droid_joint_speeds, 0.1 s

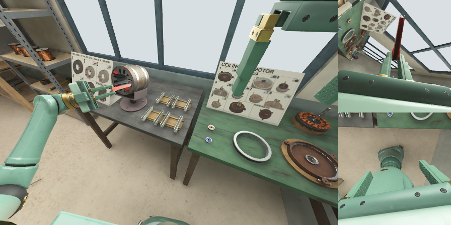R joints 137 35 -80 111 -97 135 -145, 323 -128 437, 0 0 -100, 0 -100 0, 110. L joints 15 43 14 104 142 -71 77, 503 310 274, 53 -84 6, 38 31 87, 15. Torso joints 311. Base. Camera 157 14 530, 70 12 -70, 16 -99 0

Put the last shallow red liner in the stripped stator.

[0.00, 0.00, 0.00, 0.00, 0.00, 0.00, 0.00, 0.00, 0.11, -0.08, 0.05, -0.35, 0.19, 0.22, 0.16, 1.00, 0.000, 0.000, 0.000, 0.00]
